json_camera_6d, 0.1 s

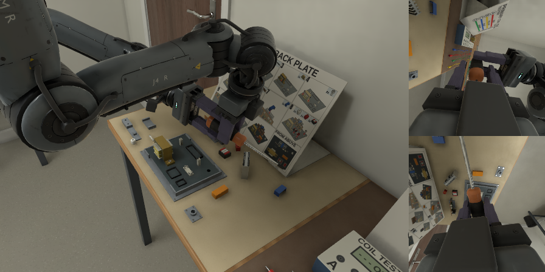R 56 -8 676, -17 68 72, -61 50 -61, 32. L 31 -26 687, 75 56 -35, 17 -68 -72, 50. Base. Camera 630, 0 -78 -63
{"right": {"position": [0.056, -0.008, 0.676], "rotation": [0.775, 0.540, -0.329, -0.609, 0.502, -0.614], "gripper": 0.032}, "left": {"position": [0.031, -0.026, 0.687], "rotation": [0.635, -0.481, 0.605, 0.171, -0.676, -0.717], "gripper": 0.050}, "base": [0.000, 0.000, 0.000]}

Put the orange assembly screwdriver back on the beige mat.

{"right": {"position": [0.056, -0.008, 0.675], "rotation": [0.775, 0.540, -0.328, -0.609, 0.502, -0.614], "gripper": 0.025}, "left": {"position": [0.013, -0.040, 0.694], "rotation": [0.634, -0.481, 0.605, 0.170, -0.677, -0.716], "gripper": 0.050}, "base": [0.000, 0.000, 0.000]}
